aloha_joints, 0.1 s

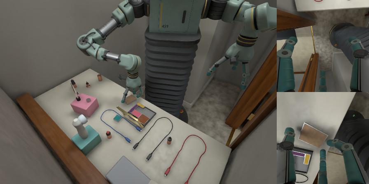R joints 59 45 -93 126 -154 100 92, 338 -183 31, 0 0 -100, -77 63 0, 72, tips 0 -89 144, 18 11 147, -18 11 147. L joints 81 61 -71 133 -130 126 -63, 359 275 260, 0 0 -100, 0 -100 0, 142, tips 0 82 147, 71 -41 147, -71 -41 147. Torso joints 439. Base. Camera 950 4 652, -71 -18 -68, -22 97 -3
[1.410, 1.068, -1.233, 2.319, -2.274, 2.205, -1.105, 1.00, 0.000, 0.082, 0.147, 0.071, -0.041, 0.147, -0.071, -0.041, 0.147, 1.032, 0.779, -1.631, 2.196, -2.683, 1.749, 1.613, 0.50, 0.000, -0.089, 0.144, 0.018, 0.011, 0.147, -0.018, 0.011, 0.147, 0.439, 0.000, 0.000, 0.000]

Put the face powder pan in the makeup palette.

[1.410, 1.068, -1.233, 2.319, -2.274, 2.205, -1.105, 1.00, 0.000, 0.082, 0.147, 0.071, -0.041, 0.147, -0.071, -0.041, 0.147, 1.020, 0.775, -1.634, 2.183, -2.691, 1.738, 1.614, 0.51, 0.000, -0.091, 0.144, 0.018, 0.011, 0.147, -0.018, 0.011, 0.147, 0.439, 0.000, 0.000, 0.000]
